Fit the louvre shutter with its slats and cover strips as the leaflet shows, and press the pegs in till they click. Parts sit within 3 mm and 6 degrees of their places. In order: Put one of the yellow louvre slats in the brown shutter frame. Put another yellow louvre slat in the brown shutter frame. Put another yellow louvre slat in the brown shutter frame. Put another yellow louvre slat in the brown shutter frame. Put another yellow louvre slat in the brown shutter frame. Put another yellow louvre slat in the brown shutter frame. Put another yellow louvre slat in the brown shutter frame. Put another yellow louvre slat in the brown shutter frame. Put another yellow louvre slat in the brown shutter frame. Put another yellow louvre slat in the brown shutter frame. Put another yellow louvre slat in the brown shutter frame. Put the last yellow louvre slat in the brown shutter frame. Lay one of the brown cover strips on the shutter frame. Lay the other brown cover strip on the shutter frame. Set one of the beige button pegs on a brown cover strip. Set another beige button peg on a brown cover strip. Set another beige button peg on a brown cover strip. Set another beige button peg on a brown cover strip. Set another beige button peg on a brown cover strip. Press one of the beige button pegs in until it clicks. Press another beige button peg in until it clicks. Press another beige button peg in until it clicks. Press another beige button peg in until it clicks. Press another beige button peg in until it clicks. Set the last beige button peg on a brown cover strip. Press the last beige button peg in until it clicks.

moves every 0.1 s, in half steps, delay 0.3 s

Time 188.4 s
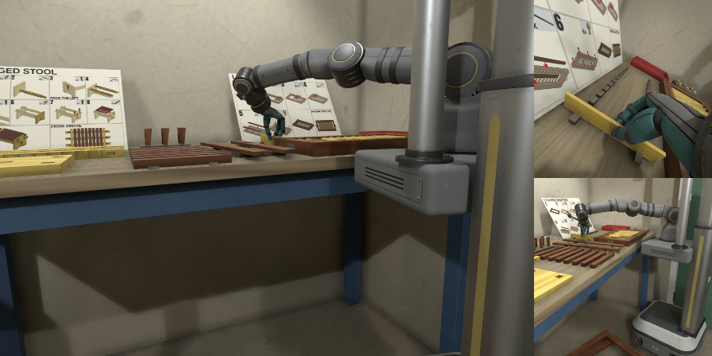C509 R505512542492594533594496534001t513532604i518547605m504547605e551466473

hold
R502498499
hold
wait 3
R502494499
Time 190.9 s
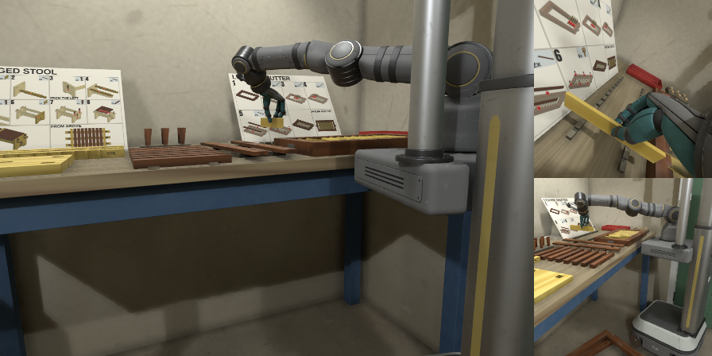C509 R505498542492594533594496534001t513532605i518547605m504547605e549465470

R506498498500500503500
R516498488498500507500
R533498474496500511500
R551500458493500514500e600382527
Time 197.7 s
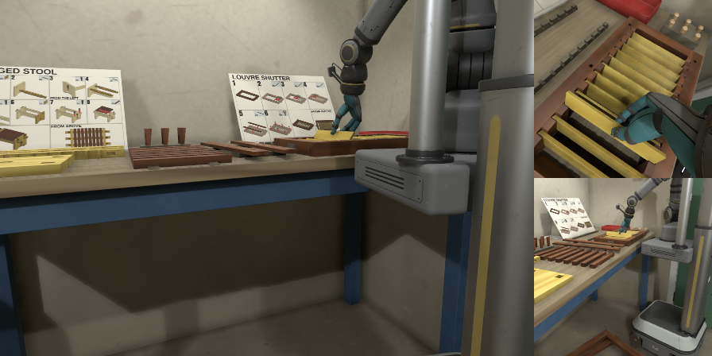C509 R549508496440579511578554531001t513532605i518546605m504546605e590412425

Rt500498499i500502499m500502499
Rt500498500i500503500m500503500
Rt500497500i500503500m500504500
Rm500504500
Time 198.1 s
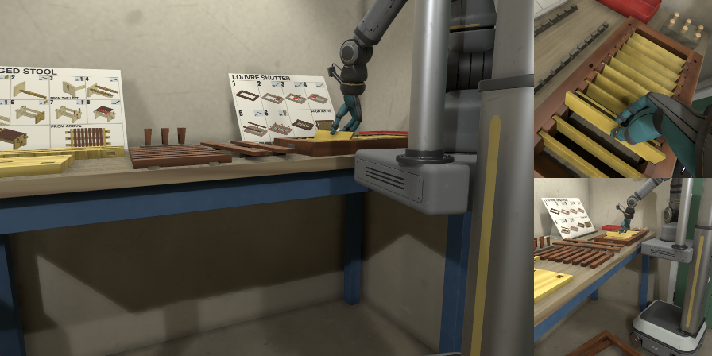C509 R549508496440579511578554531004t513531605i518548605m504548605e590412425

Rm500504500
Rm500504501
hold
hold
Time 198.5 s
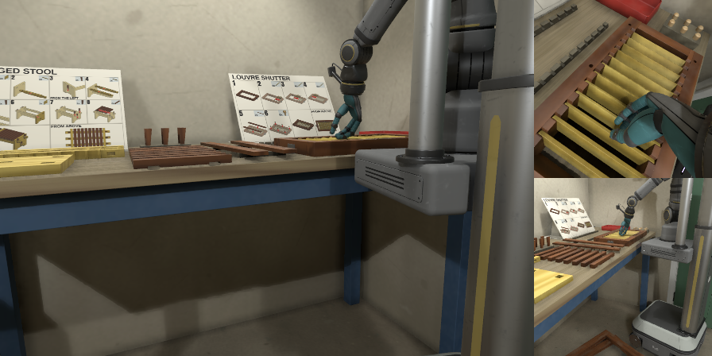C509 R549508496440579511578554531010t513528605i518551605m504550604e589412425

R503494503
R504488502m500504502
R505476503
R505468503m500499500
R507468505
R505476503i500501500
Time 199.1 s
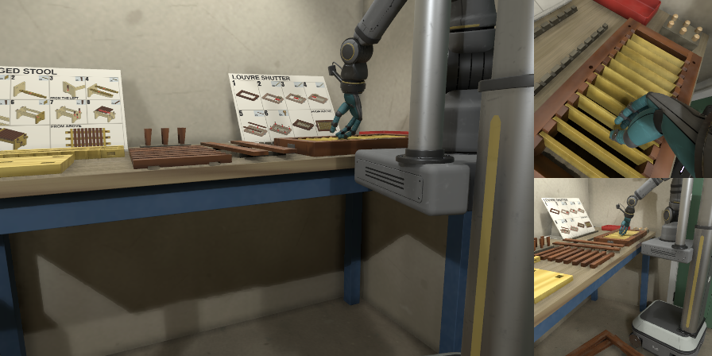C509 R549506496440579511578554531012t513528605i518551605m504554606e589412424

R503486503
R501494502
hold
hold
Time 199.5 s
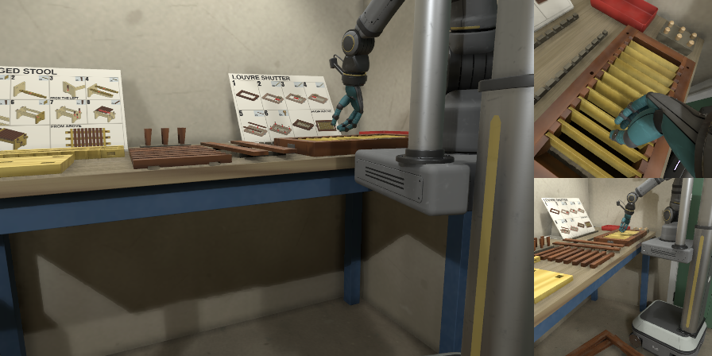C509 R550502497440579511578554531011t513528605i518551605m504552606e589412420

R497498503502492499500t500497500i500502500m500502500
R491496505505484496500t500492500i500508500m500507500
R484492506509472492500t500486500i500513500m500513500
R478490508512464490500t500483500i500517500m500516500
R475488508514458488500
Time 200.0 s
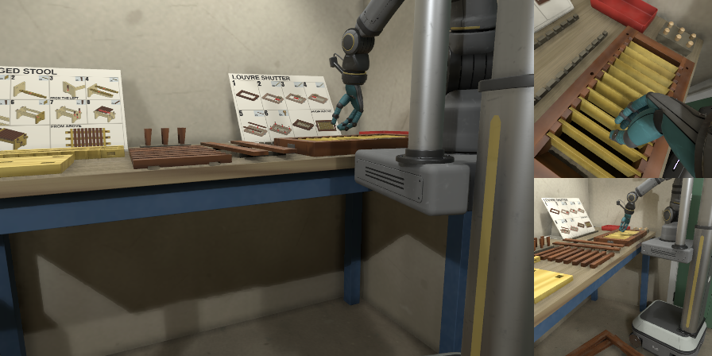C509 R550501497440579511578554532012t513527605i518552605m504552605e589412420

R474488509514456488500
R472488511515454487500
R472486511515454487500
R472486511516456488500
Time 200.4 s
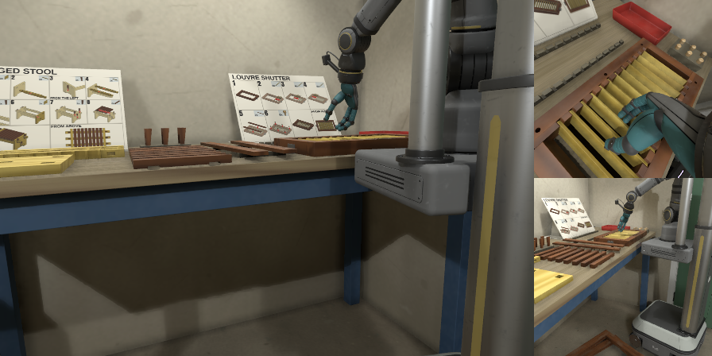C509 R546500498444583504572546552046t513510605i518569605m504569606e590412421

R474486509515456490500
R471488509515456490500
R471488509514456488500
R471488509515456487500
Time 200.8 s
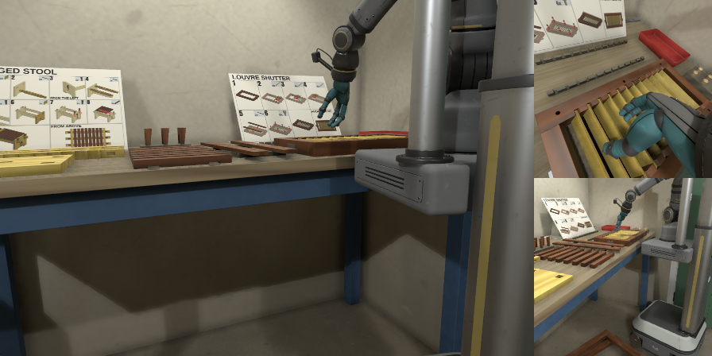C509 R541498499450587497558535574049t513508605i518571605m504570606e590412422

R472488508515456487500
R471488506515454487500
R471488506514454488500
R471490506514456488500
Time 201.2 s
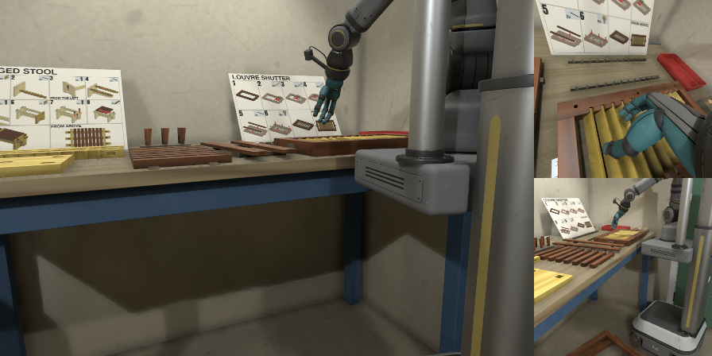C509 R537496500457590493541526587049t513508605i518571605m504570606e591412424

R471490509513456491500
R472492508513454491500
R472492508512454492500
R471494506512454492500
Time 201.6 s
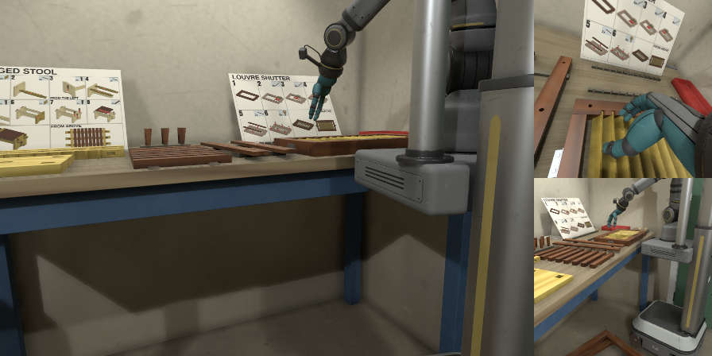C509 R531494501468594491514515598049t513508605i518571605m504570606e592411428

R471496506513454494500
R473498505513454494500
R473498505512454495500
R471500504509452495500
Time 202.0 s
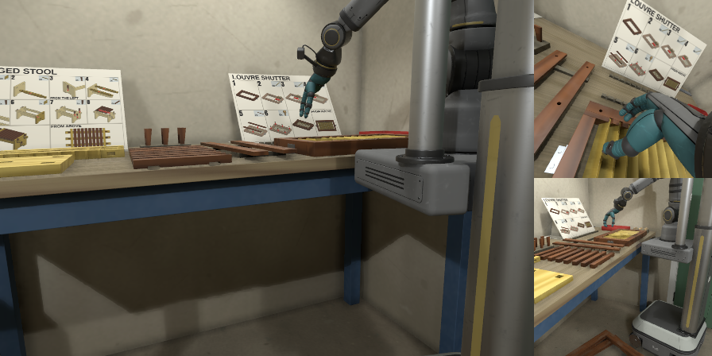C509 R527493502474596490491508599049t513508605i518571605m504570606e593411431

R471500504509452495500
R471500504510452496500
R473502502509452498500
R473504502509452498500
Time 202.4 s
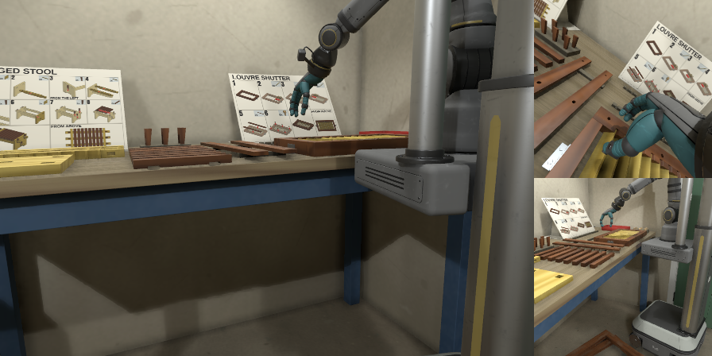C509 R522493502481598490464502593049t513508605i518571605m504570606e594411436

R473504502506452498500
R472504501506452498500
R472504501506452498500
R472506501507452499500
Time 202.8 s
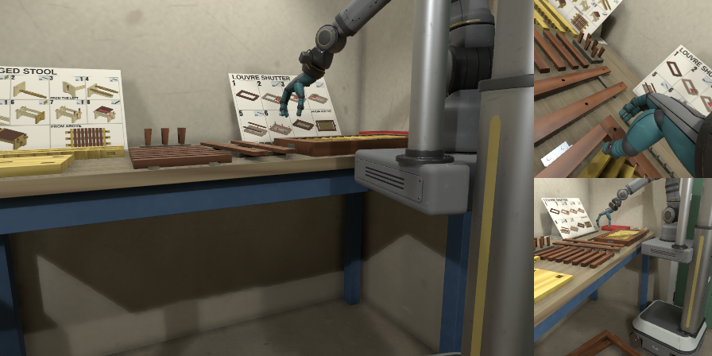C509 R517493503487599491436498577049t513508605i518571605m504570606e596413445

R473506499507452499500
R473506499506452500500
R472506501506452500500
R473506502504452499500
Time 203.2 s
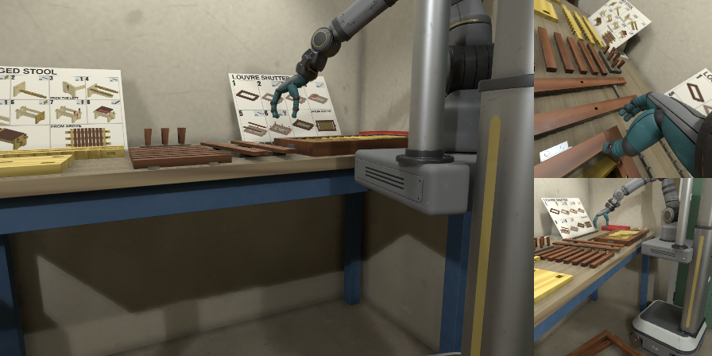C509 R512494503490599491419497559049t513508605i518571605m504570606e598415454

R473508499506452498500e506548571
R473508499506452498500e501550565
R473508499507452499500
R473506499506452500500
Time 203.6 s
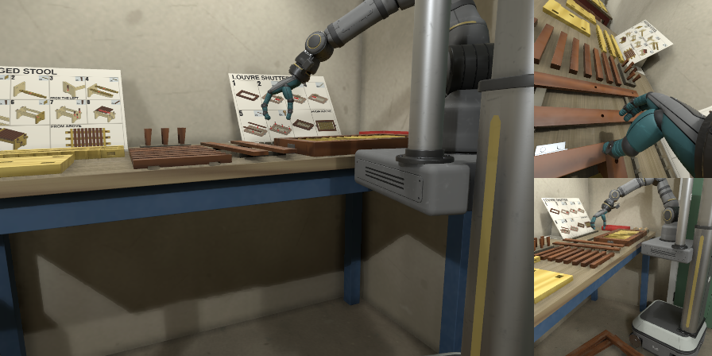C509 R507496503494600493405496529049t513508605i518571605m504570606e600423469

R475506498507452499500
R475508498506452498500
R473512499506452498500
R472520498506454498500
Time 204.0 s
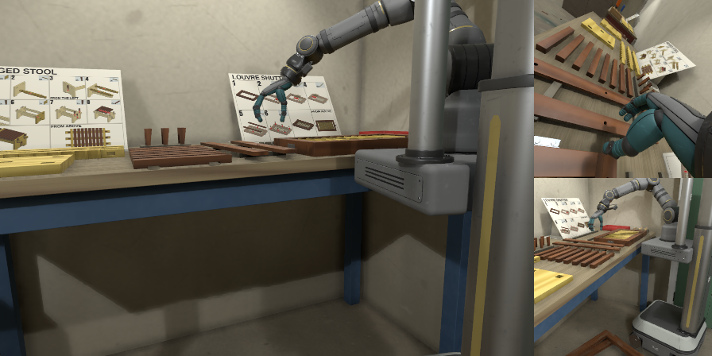C509 R502497502496600495400496501049t513508605i518571605m504570606e599432479

R473528499504458499500
R477538498504470499500
R482544500503482500500
R490534498
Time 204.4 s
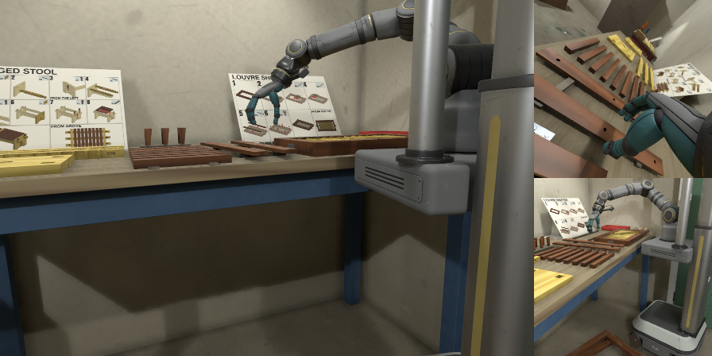C509 R497500502499600498404498473049t513508605i518571605m504570606e593441485

R497518500
hold
hold
hold
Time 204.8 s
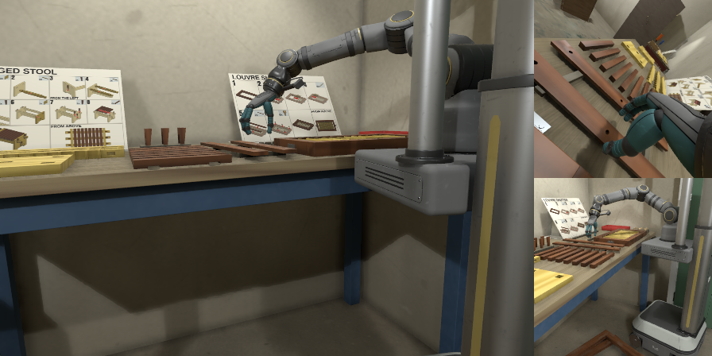C509 R494506502499600499407499462049t513508605i518571605m504570606e589445487

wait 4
R500508500
R497516500
R497516500
hold
hold
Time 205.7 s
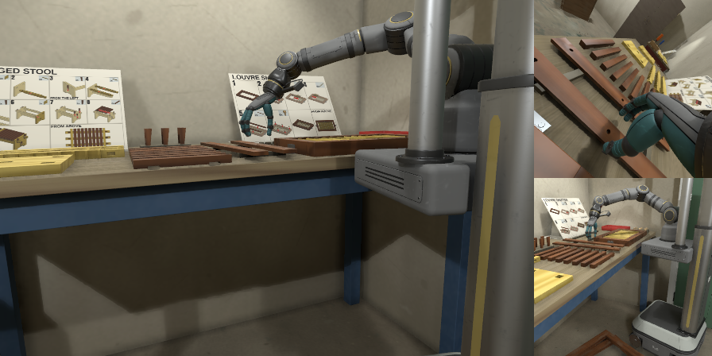C509 R494507502499600500407499462049t513508605i518571605m504570606e589445487

hold
R501502502
R501506502
R500512500
R500516500
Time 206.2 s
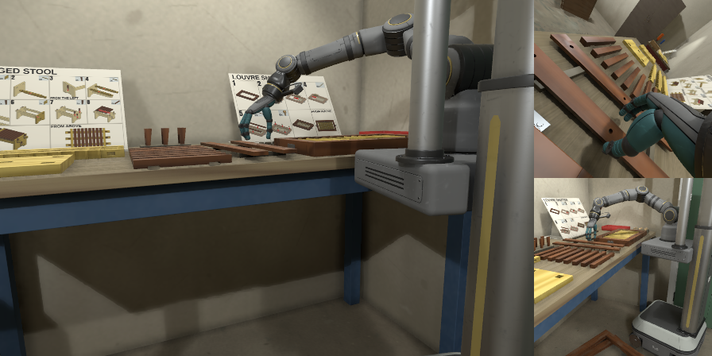C509 R494509502499600500407499462049t513508605i518571605m504570606e589446488

R500520500
R498520501500498500500
R498518501
R500512503
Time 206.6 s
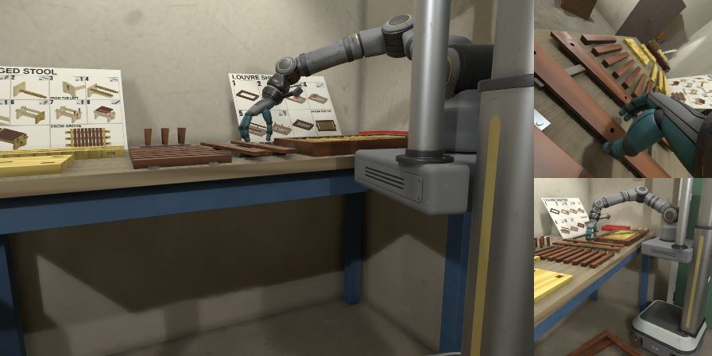C509 R493511502499600500407499462049t513508605i518571605m504570606e588447488

R501506502
hold
hold
hold
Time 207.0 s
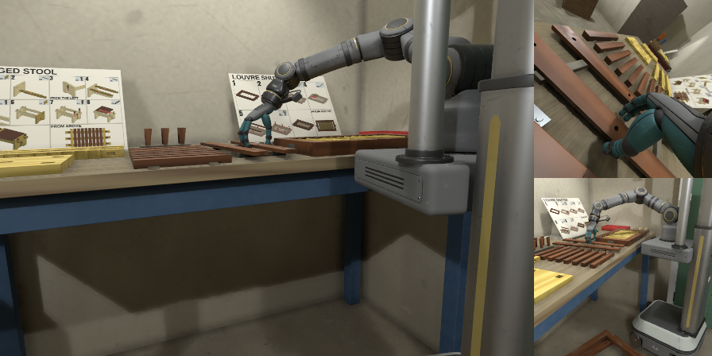C509 R493514502499600500408499461049t513508605i518571605m504570606e587449489

R502500499
hold
hold
R501500502
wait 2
Rt500503500i500497500m500497500
Rt500505500i500495500m500495500
Ri500495500m500495500
Rt500504500i500495500m500495500
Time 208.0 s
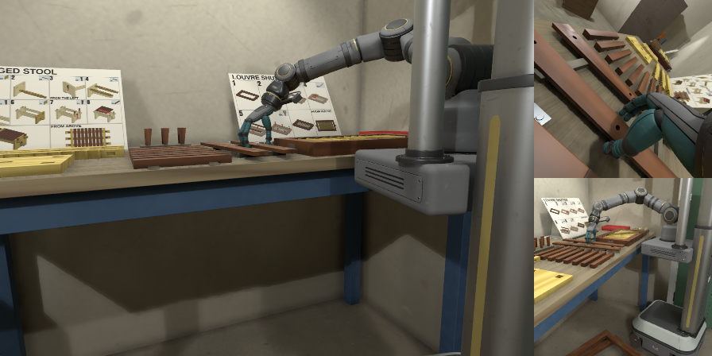C509 R493515502499600500408499461049t513508605i518571605m504570606e587449489

Rt500504500i500495500m500495500
Rt500504500i500495500m500494500
Rt500504500i500495500m500494500
Rt499500500i500495500m500494500
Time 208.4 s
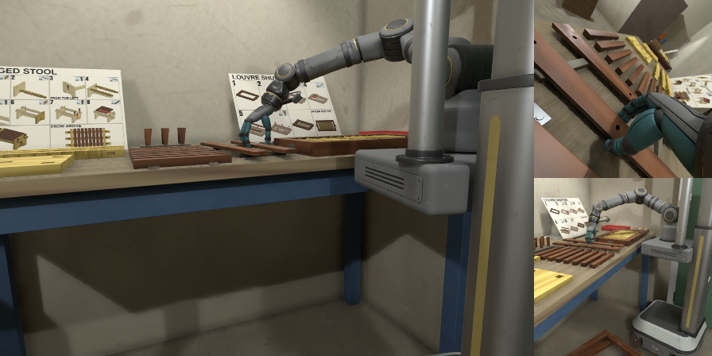C509 R493515502499600500408499461040t513513605i518565605m504565606e587449489

Rt500501499i500499500m500499499
Rt500506499i500498500m500498499
Rt501512498i500497499m500498499
Rt501514498i500494499m500496499
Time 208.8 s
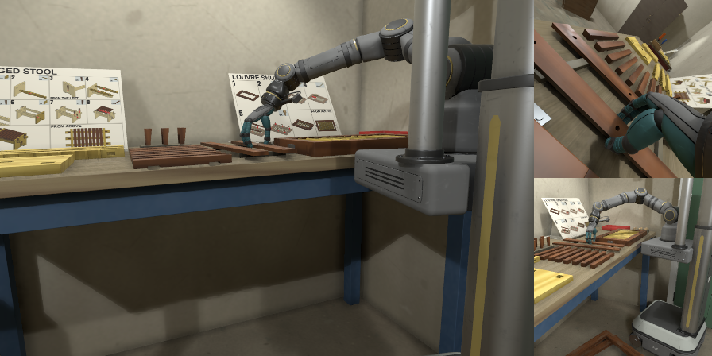C509 R493515502499600500408499461033t513514605i518560605m504560606e587449489

Rt501512498
Rt500512498i499493499m500495499
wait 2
R503496500
R503494500
R503492500
R501490502
